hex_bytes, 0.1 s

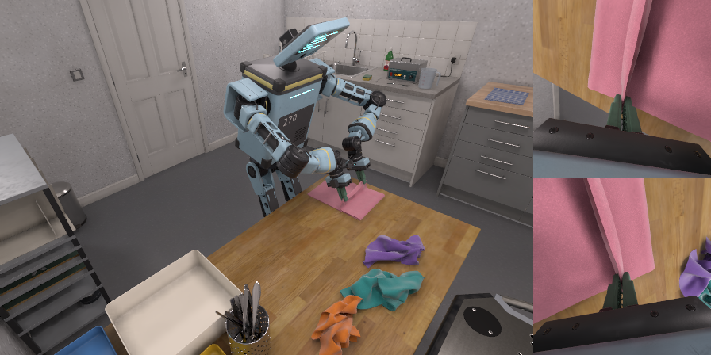R 332 846 1103, 31 90 -30, 64 -43 -64, 4. L 459 847 1244, 30 90 -30, -65 43 63, 4. Base. Camera 1651, -2 54 84, 100 4 0

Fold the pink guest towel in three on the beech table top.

7FA7B186A7DF80B809FFF7F884C87683F80A7FAFFF800800800
